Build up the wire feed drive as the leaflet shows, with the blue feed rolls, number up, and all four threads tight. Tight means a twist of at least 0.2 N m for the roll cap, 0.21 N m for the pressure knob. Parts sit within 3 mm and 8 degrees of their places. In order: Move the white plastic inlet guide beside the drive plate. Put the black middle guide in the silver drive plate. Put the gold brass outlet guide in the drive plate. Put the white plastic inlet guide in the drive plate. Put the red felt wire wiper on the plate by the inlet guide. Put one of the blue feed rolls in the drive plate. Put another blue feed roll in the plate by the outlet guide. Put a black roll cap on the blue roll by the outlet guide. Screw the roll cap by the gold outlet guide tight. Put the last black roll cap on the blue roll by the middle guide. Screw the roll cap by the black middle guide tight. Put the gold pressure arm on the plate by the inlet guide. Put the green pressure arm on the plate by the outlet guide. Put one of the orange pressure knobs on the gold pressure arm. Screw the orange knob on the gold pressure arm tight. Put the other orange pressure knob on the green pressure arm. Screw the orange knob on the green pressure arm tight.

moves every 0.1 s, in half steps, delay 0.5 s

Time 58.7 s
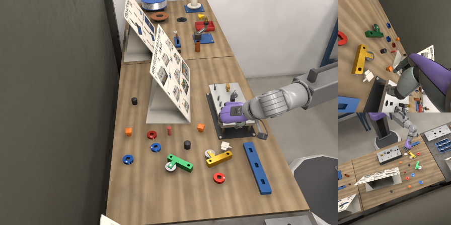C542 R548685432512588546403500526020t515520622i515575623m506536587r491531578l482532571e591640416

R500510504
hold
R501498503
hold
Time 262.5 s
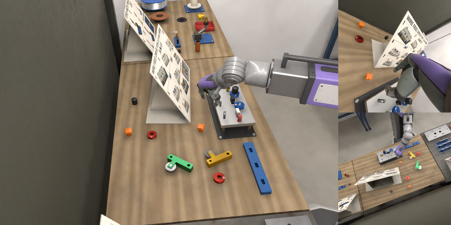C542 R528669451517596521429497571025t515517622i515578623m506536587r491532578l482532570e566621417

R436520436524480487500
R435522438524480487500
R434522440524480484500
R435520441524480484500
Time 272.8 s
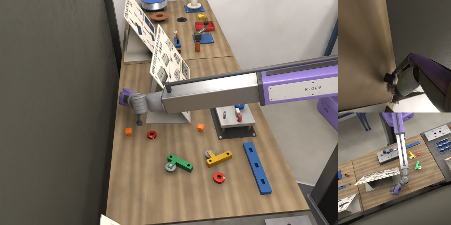C542 R451704501523557579404499528010t515526622i515565623m506536587r491532578l482532570e491666452

Rm500498496r500499496l501499496
Rm501499496r500499496l501499496
Rm501499496r500499496l501499496
Rm500499496r500499496
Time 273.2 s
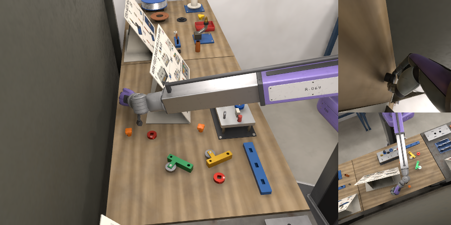C542 R451704501523557579404499528006t515529622i515565623m506534584r492531575l483531567e491666452

Rt501509498m500499496r500499496l500500498
Rm500499496r500499496
hold
R503496499m500500497r500500496l500501499
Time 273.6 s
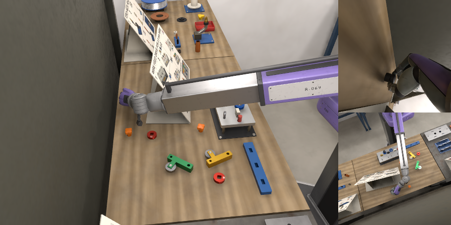C542 R451704501523557579404499528005t515529621i515565623m507533579r492529571l484530562e491666452

R503494499
R503490499m500500497l500501499
R503486499m500500497r500500497
R503486495
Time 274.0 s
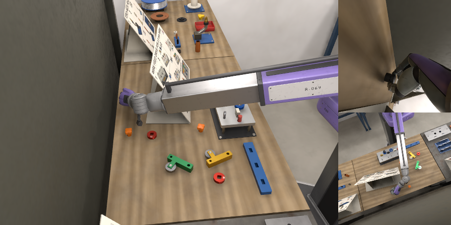C542 R451704501523557579404499528005t515529622i515565623m507532574r492528568l484530559e491666452

R502486492
R504488489
R505488487
R505488484
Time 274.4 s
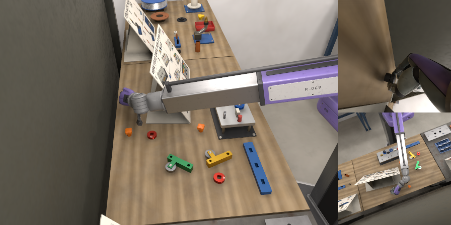C542 R451703501523557579404499528005t515529622i515565623m507532571r492528565l483531557e491665452

R503486483
R502486485
R503488488
R503492490
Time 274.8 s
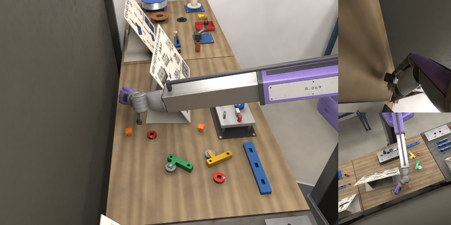C542 R451701499523557579404499528005t515529622i515565623m507532570r492528564l483531557e492663450

R504494493
hold
R503496499
hold
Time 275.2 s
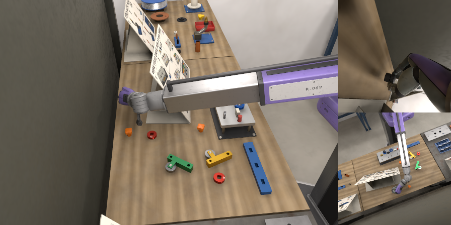C542 R452699496523557579404499528005t515529622i515565623m507532570r492528564l483531557e492661448

Rt502510497
hold
hold
R502494497
R503490490
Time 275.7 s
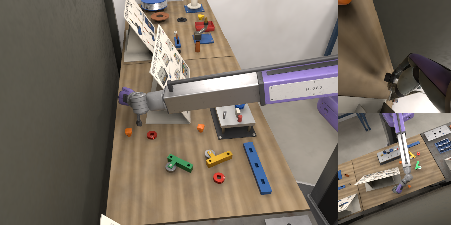C542 R452698495523557579404499528005t515529622i515565623m507532570r492528564l483531557e492660447

R507484481
R510478471
R512474465
R510474459
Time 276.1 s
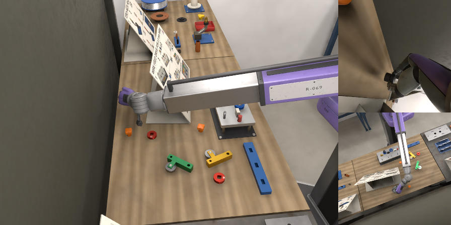C542 R452698495523557579404499528005t516529622i515565623m507532570r492528564l483531557e492660447

R510474459
R512472461
R509474466
R507478472
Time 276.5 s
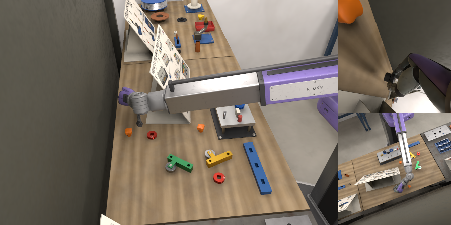C542 R453695489523557579404499528005t516529622i515565623m507532570r492528564l483531557e494657442

R505484480
R504490486
R502494492
hold
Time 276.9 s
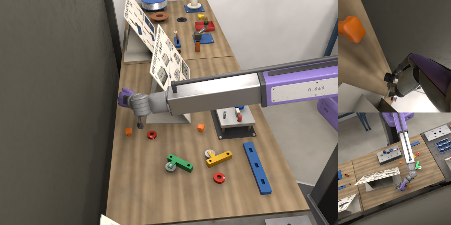C542 R455690482523557579404499528005t516529622i515565623m507532570r492528564l483531557e496653435

hold
hold
B500503500
B499511500
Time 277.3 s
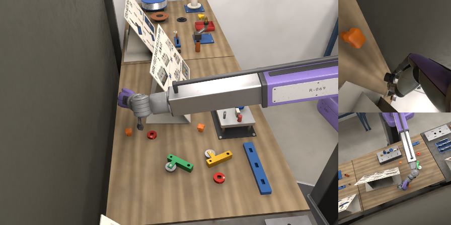C542 R455688478523557579404499528005t516529622i515565623m507532570r492528564l483531557e496651432

B498523500
B498535500
B497546500
B497554500
B496561501
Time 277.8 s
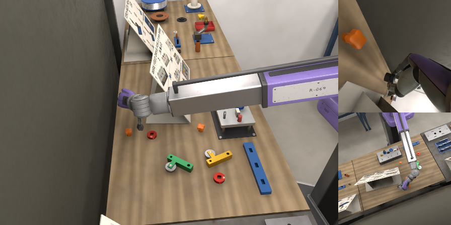C542 R456688477523558578404499528005t516529622i515565623m507532570r492528564l483531557e497651431

B496565501
B495568500
B496566500
B496564501
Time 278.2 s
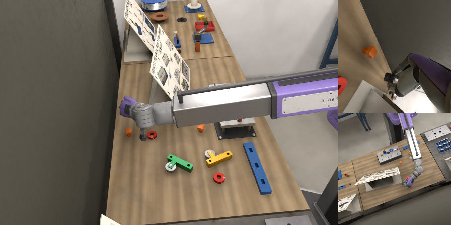C542 R461688459523558579404499528005t516529622i515565623m507532570r492528564l483531557e502651413

B496557501
B496549500
B497539500
B498528500
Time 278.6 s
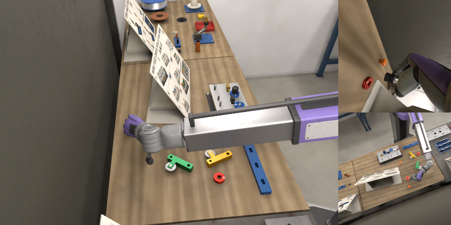C542 R468688432523557579404499528005t516529622i515565623m507532570r492528564l483531557e509651387

B499515500
Rt500510497
hold
hold
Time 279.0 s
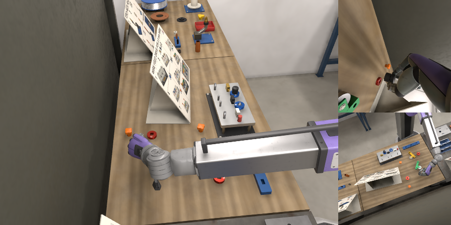C542 R474687411523557579404499528005t516529622i515565623m507532570r492528564l483531557e515651366

hold
R507496504500498500500
R513494510500494500500
R523490516500488500500
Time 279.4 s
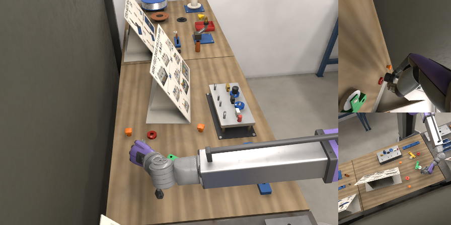C542 R475688408523557579404499528005t515529622i515565623m507532570r492528564l483531557e516651363

R528486519500486500500
R535484523500482500500
R539482528499480502500
R542482532499478502500
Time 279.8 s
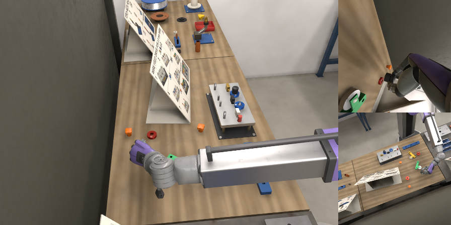C542 R476687409521557579404499526005t515529622i515565623m507532570r492528564l483531557e518651363

R542482532500478500500
R542482532500478500500
R540482531502478501500
R540482531500478500500
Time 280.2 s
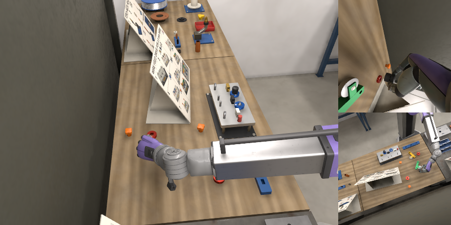C542 R482685414512557581401499515005t515529622i515565623m507532570r492528564l483531557e529648369

R542482532500480500500
R542482532500480500500
R540482531500478500500
R540482531500478500500
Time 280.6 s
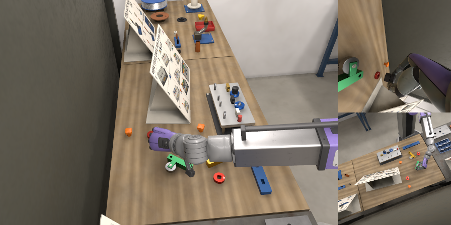C542 R489682420499557582400499499005t515529622i515565623m507532570r492528564l483531557e542645377

R542482532499478502500
R544484531499478502500
R544486531500478500500
R544490531500478500500
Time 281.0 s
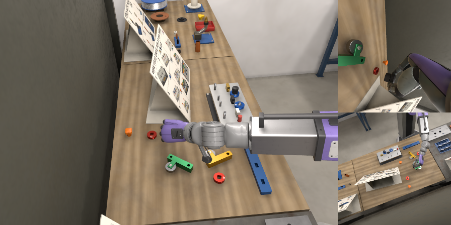C542 R497678426487557581401499485005t515529622i515565623m507532570r492528564l483531557e554642386

R544492531500478500500
R544494531500478500500
R544492531500478500500
R544494531500478500500
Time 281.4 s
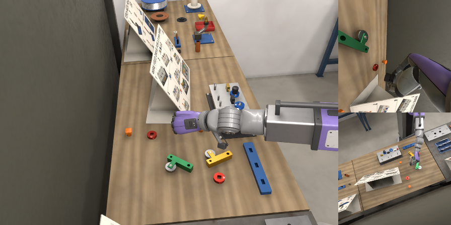C542 R505675432474557578405499470005t515529622i515565623m507532570r492528564l483531557e567640395

R542494532500478500500
R542494532500478500500
R544492531500478500500
R546492532500478500500
